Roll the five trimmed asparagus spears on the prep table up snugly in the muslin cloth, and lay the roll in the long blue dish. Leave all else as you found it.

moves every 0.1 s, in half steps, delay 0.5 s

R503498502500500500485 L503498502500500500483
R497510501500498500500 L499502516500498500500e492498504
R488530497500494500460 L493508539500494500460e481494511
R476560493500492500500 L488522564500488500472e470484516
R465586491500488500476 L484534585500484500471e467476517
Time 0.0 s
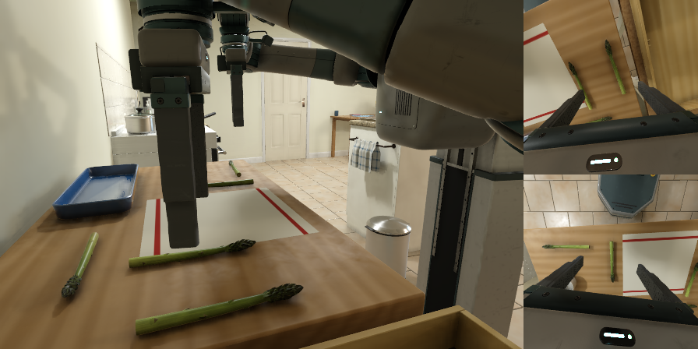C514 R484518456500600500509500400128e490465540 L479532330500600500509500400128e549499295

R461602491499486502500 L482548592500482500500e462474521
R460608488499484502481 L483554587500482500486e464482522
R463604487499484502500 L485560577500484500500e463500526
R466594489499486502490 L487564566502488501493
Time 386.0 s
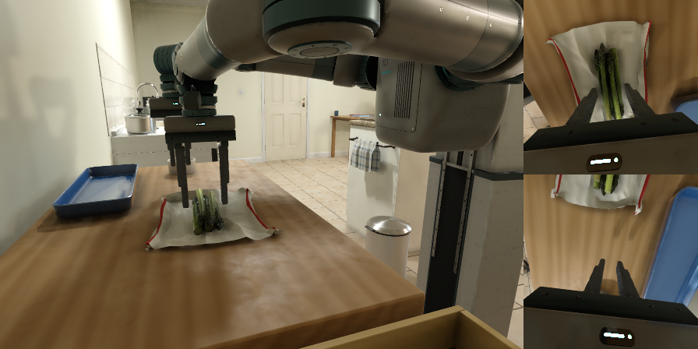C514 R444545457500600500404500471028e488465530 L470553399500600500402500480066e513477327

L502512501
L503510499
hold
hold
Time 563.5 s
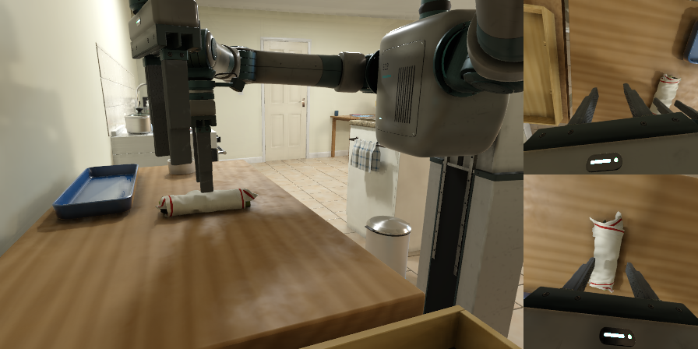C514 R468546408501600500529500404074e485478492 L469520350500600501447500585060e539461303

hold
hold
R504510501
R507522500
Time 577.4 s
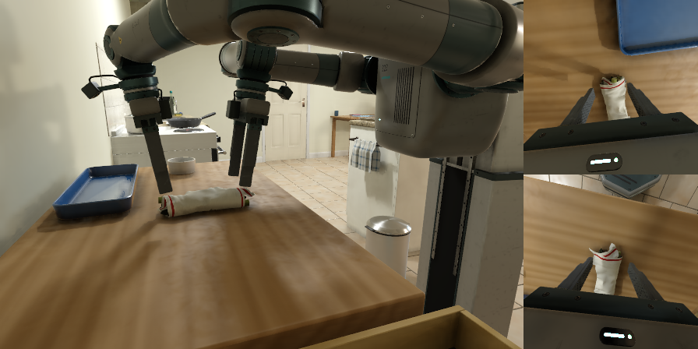C514 R485546417486599495533500406084e484472504 L449545404511599503467501594078e504472345

hold
hold
hold
hold
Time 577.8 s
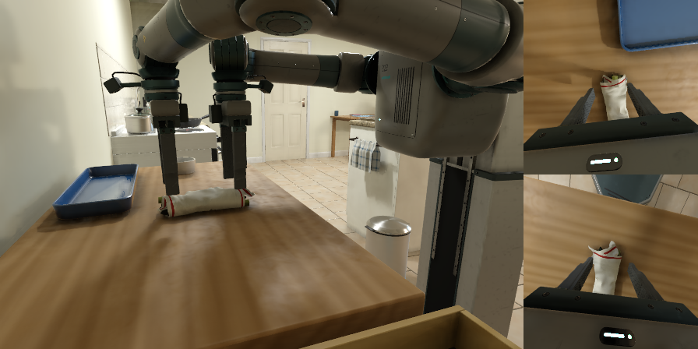C514 R483546416501600500534500406083e484476501 L452546404500600500466500594078e507470340

hold
hold
R501498503
R499498504
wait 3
R502504501 L503506499
R502510501 L503516499
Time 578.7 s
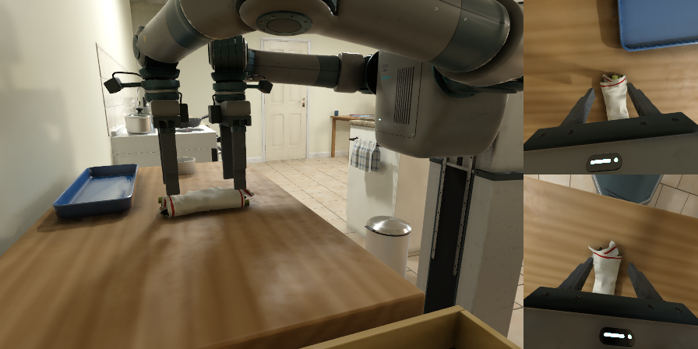C514 R483547416501600500534500406083e484476500 L452546404501600500466500594078e507470340

R502516501 L503522499
R502520501 L503524499
R501520503 L502522501
R501520503 L502522504e496508507
R501520503 L501522506e496510507
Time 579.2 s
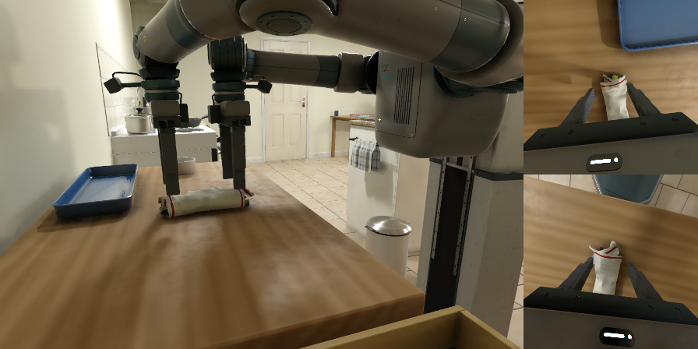C514 R483547416501600500534500406083e484476501 L452546404501600500466500594078e507470340

R502520504 L501520506
R502520504 L501520506
R501520503 L501520506
R501518503 L502518504
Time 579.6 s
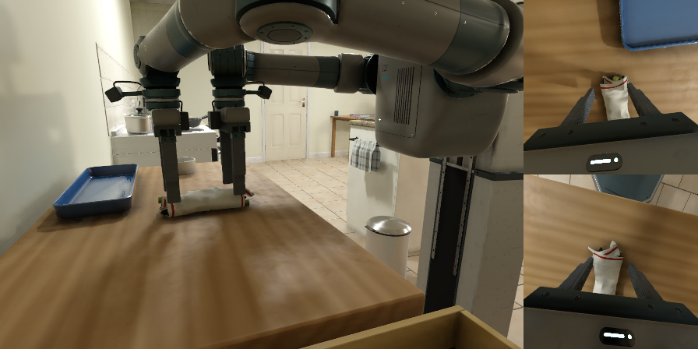C514 R483550416501600500534500406083e484478501 L452550404501600500466500594078e507472339

R501516503 L502516501
R501514503 L502514501
R501512503 L502512501
R501508503 L502508501
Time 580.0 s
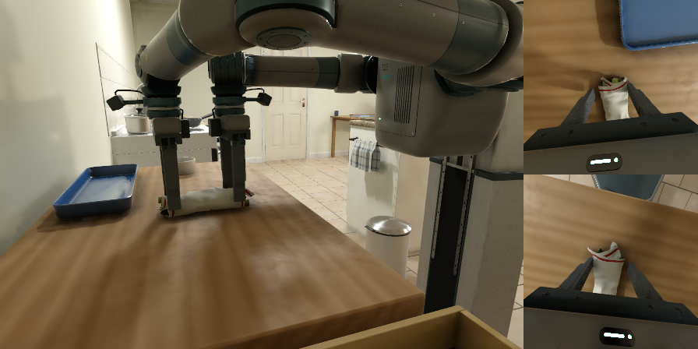C514 R483554416501600500534500406083e484480501 L452554404501600500466500594078e506473340

hold
hold
hold
hold
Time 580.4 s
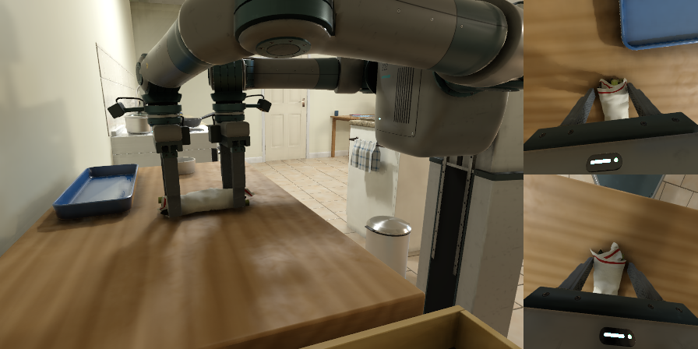C514 R482557416501600500534500406083e484482501 L452557404501600500466500594078e506476340

R501498506500500500495 L502498504500500500496
R502500508500500500490 L503498507500500500492
R501500510 L502498508
R502500508
hold
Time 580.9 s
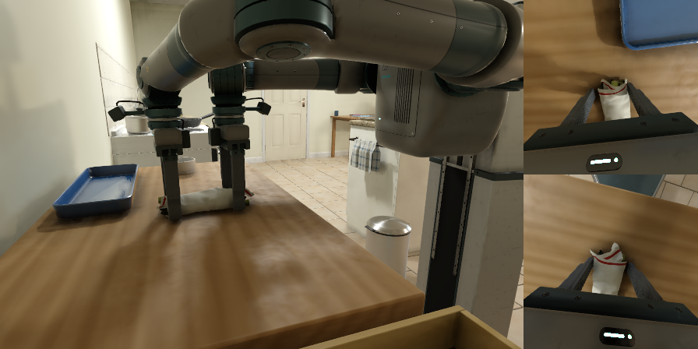C514 R482558417501600500534500406083e483483501 L452558404501600500466500594078e506476340

R502500504
hold
R501498503500500500497 L503498502499500502503
hold
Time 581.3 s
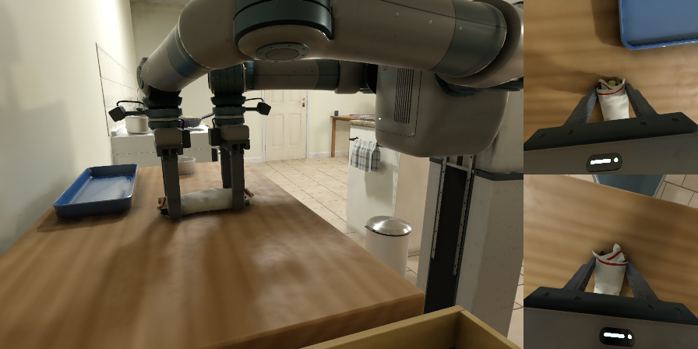C514 R482559418501600500534500406073e483483502 L452558405501600500466500594070e505476341

L503498502500500500495
R502498501
L502498501
hold
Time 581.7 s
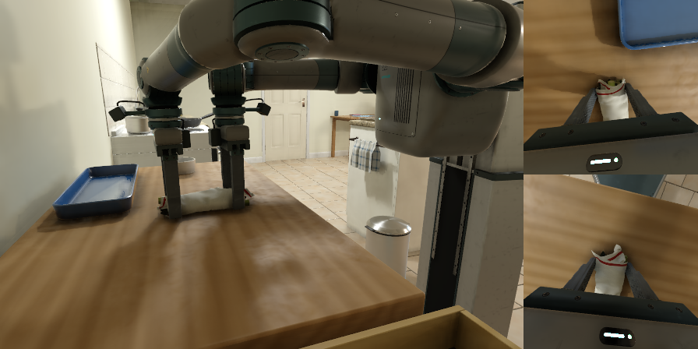C514 R482559418501600500534500406073e483483502 L452558405501600500466500594071e505476341

hold
hold
hold
hold
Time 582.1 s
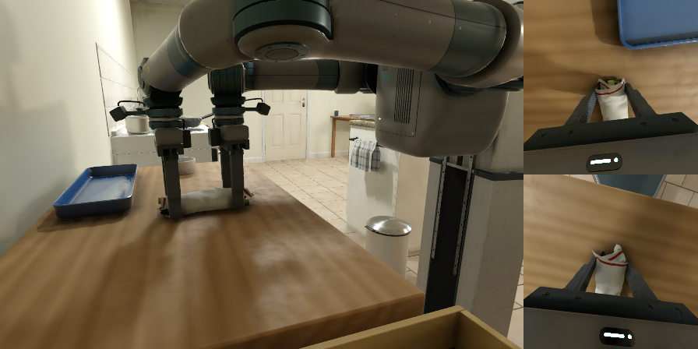C514 R482559418501600500534500406070e483483503 L452558405501600500466500594068e505476341

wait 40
R502498501500500500497 L502498501500500500497
hold
hold
hold
hold
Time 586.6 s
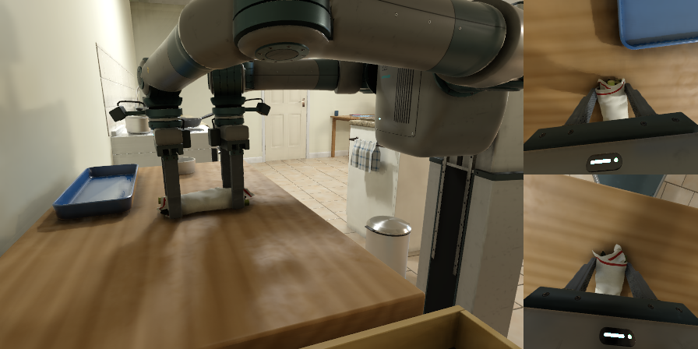C514 R482559418501600500534500406070e483483502 L452558405501600500466500594068e505476341

hold
R503498502500500500497 L502496501499500502497
hold
hold
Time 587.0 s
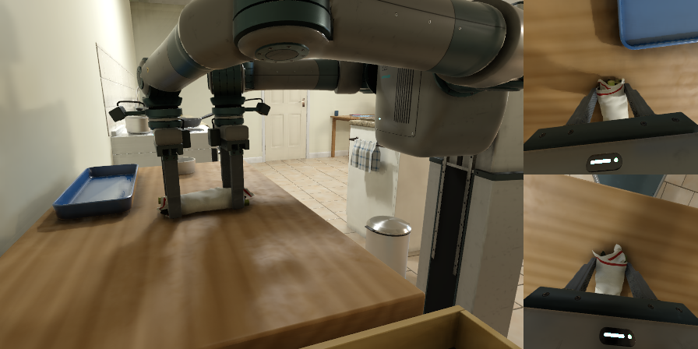C514 R482559418501600500534500406068e483483502 L452558405501600500466500594065e505476341

L503498502
hold
hold
hold
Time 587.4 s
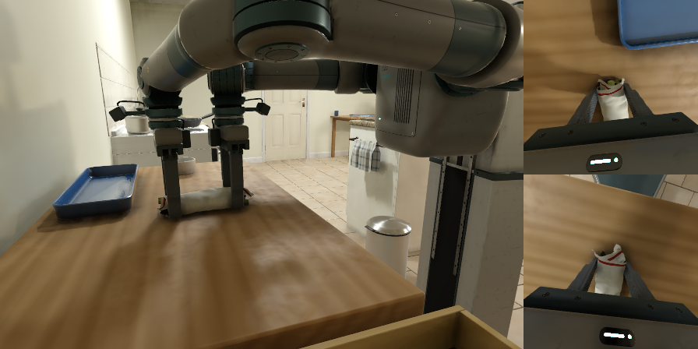C514 R482559418501600500534500406064e483483502 L452558405500600500466500594062e505476341

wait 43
R502498501499500502497 L502498501500500500497
hold
hold
hold
hold
hold
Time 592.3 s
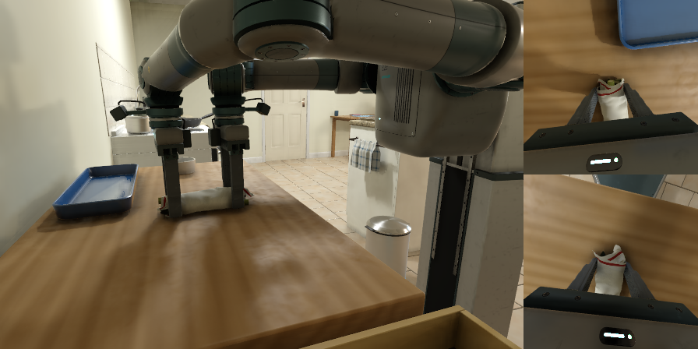C514 R482559418501600500534500406064e483483502 L452558406500600500466500594062e505476341

hold
hold
hold
hold
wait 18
